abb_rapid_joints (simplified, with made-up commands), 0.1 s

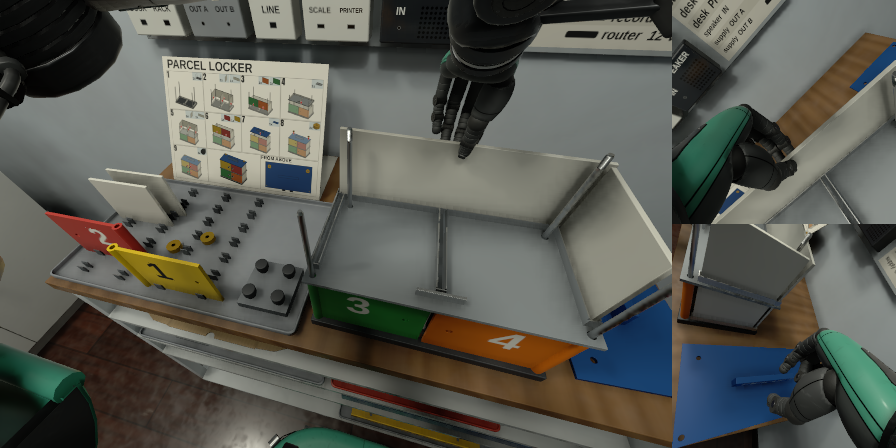R joints 54 89 -37 97 120 -76 -54, 448 -399 201, 0 0 -100, 50 87 0, 16, tips 15 25 125, 15 69 125, 6 43 74, -10 40 66, -21 39 59. L joints 120 21 -93 102 75 -80 74, 498 -51 271, 2 1 -100, -98 18 -1, 1, tips 15 -38 124, 22 -55 125, 4 -52 125, -13 -50 122, -27 -51 110. Torso joints 229. Base. Head 15 40. Camera 143 22 478, 64 20 -74, 26 -96 -4
T_ROB_R: MoveAbsJ [54.1,89.1,-37.4,97.3,119.8,-75.7,-53.7], v10, fine, tool0;
T_ROB_R: g_MoveTo 16.4;
T_ROB_R: Set_thumb [15.4,24.8,124.5];
T_ROB_R: Set_index [15.4,69.2,125.4];
T_ROB_R: Set_middle [6.3,43.1,74.4];
T_ROB_R: Set_ring [-10.0,40.2,66.0];
T_ROB_R: Set_little [-21.2,39.3,59.2];
T_ROB_L: MoveAbsJ [119.9,21.2,-92.7,102.3,74.6,-79.6,73.5], v10, fine, tool0;
T_ROB_L: g_MoveTo 0.8;
T_ROB_L: Set_thumb [15.3,-37.7,124.4];
T_ROB_L: Set_index [21.5,-54.8,125.2];
T_ROB_L: Set_middle [4.3,-52.0,125.0];
T_ROB_L: Set_ring [-12.8,-49.7,121.7];
T_ROB_L: Set_little [-27.1,-50.9,109.5];
Set_torso [229.0];
Set_base [0.0,0.0,0.0];
Set_head [15.4,40.0];

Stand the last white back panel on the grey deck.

T_ROB_R: g_MoveTo 16.3;
T_ROB_R: Set_thumb [15.3,24.9,124.5];
T_ROB_R: Set_index [15.9,68.8,125.2];
T_ROB_R: Set_middle [6.3,43.2,74.6];
T_ROB_R: Set_ring [-10.1,39.9,66.2];
T_ROB_R: Set_little [-21.6,38.8,58.6];
T_ROB_L: MoveAbsJ [119.5,22.1,-92.8,103.2,74.0,-79.0,74.1], v40, fine, tool0;
T_ROB_L: g_MoveTo 0.0;
T_ROB_L: Set_thumb [15.3,-53.7,118.4];
T_ROB_L: Set_index [20.7,-45.8,121.6];
T_ROB_L: Set_middle [4.2,-46.8,122.4];
T_ROB_L: Set_ring [-12.5,-48.4,121.1];
T_ROB_L: Set_little [-27.1,-51.1,109.5];
Set_base [0.0,-0.1,0.0];
